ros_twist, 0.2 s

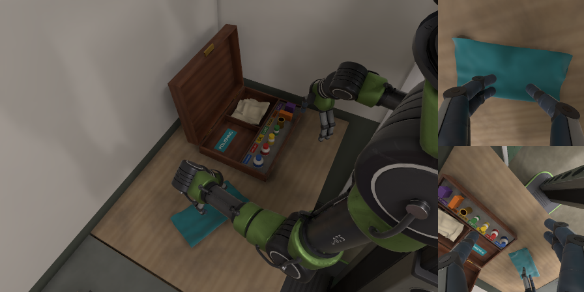R 254 -259 248, 0 0 -100, -77 64 0, 110, tips 0 -64 146, 12 63 147, -12 63 147. L 457 67 64, 2 4 -100, -35 -94 -4, 49, tips 0 34 146, 12 -33 147, -12 -33 147. Base. Camera 173 450 983, 32 -52 -79, -87 -49 -3

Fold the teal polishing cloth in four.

right_twist: {linear: {x: 0.000, y: 0.000, z: 0.000}, angular: {x: 0.00, y: 0.00, z: 0.00}}
right_gripper: {position: 0.111}
right_thumb: {thumb_x: 0.000, thumb_y: 0.000, thumb_z: 0.000}
right_index: {index_x: 0.000, index_y: 0.000, index_z: 0.000}
right_middle: {middle_x: 0.000, middle_y: 0.000, middle_z: 0.000}
left_twist: {linear: {x: -0.001, y: 0.004, z: -0.018}, angular: {x: 0.00, y: 0.00, z: 0.00}}
left_gripper: {position: 0.050}
left_thumb: {thumb_x: 0.000, thumb_y: 0.000, thumb_z: 0.000}
left_index: {index_x: 0.000, index_y: 0.000, index_z: 0.000}
left_middle: {middle_x: 0.000, middle_y: 0.000, middle_z: 0.000}
cmd_vel: {linear: {x: 0.000, y: 0.000}, angular: {z: 0.00}}
